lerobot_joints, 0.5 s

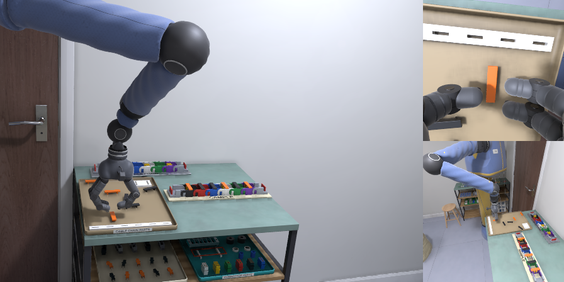R joints 73 72 -114 125 -58 -24 -6, 426 -425 42, -3 3 -100, -78 62 4, 23, tips 0 -24 158, 15 22 160, -15 22 160. Torso joints 903. Base. Camera -617 -1372 717, 83 48 -29, 52 -85 10
{"j1.pos": 72.7, "j2.pos": 72.4, "j3.pos": -113.8, "j4.pos": 124.7, "j5.pos": -58.0, "j6.pos": -24.0, "j7.pos": -5.7, "grip.pos": 15, "thumb_x.pos": 0.0, "thumb_y.pos": -24.0, "thumb_z.pos": 157.8, "index_x.pos": 15.2, "index_y.pos": 21.8, "index_z.pos": 159.5, "middle_x.pos": -15.2, "middle_y.pos": 21.7, "middle_z.pos": 159.6, "t1.pos": 903.3, "forward.pos": 0.0, "left.pos": 0.0, "turn_left.pos": 0.0}

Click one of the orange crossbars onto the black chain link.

{"j1.pos": 70.4, "j2.pos": 71.3, "j3.pos": -114.0, "j4.pos": 122.5, "j5.pos": -55.4, "j6.pos": -24.6, "j7.pos": -6.9, "grip.pos": 16, "thumb_x.pos": 0.0, "thumb_y.pos": -24.0, "thumb_z.pos": 157.8, "index_x.pos": 15.2, "index_y.pos": 22.9, "index_z.pos": 159.7, "middle_x.pos": -15.2, "middle_y.pos": 22.7, "middle_z.pos": 159.7, "t1.pos": 903.4, "forward.pos": 0.0, "left.pos": 0.0, "turn_left.pos": 0.0}
